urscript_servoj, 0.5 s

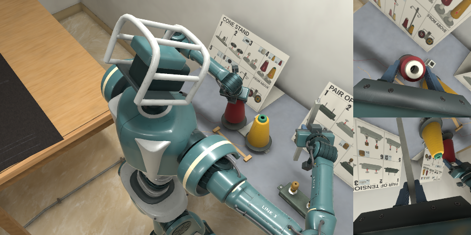R joints 55 86 -59 122 -78 31 -19, 469 -257 294, 60 60 -54, -71 71 0, 16. L joints 84 22 -98 108 -123 94 117, 464 74 175, 41 22 -89, 49 -87 1, 63. Torso joints 478. Base. Camera -283 -577 1271, 35 52 -78, 79 -61 -6
servoj([0.9577, 1.5026, -1.0325, 2.1254, -1.3665, 0.5469, -0.3345]) # right
rq_move(219) # right
servoj([1.4722, 0.3789, -1.7031, 1.8837, -2.1451, 1.6479, 2.0425]) # left
rq_move(109) # left
set_torso([0.478])
set_base([0.000, 0.000, 0.0000])

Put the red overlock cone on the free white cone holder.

servoj([0.9573, 1.5047, -1.0322, 2.1271, -1.3647, 0.5448, -0.3359]) # right
rq_move(238) # right
servoj([1.4315, 0.3725, -1.7330, 1.8631, -2.1928, 1.6157, 2.0525]) # left
rq_move(150) # left
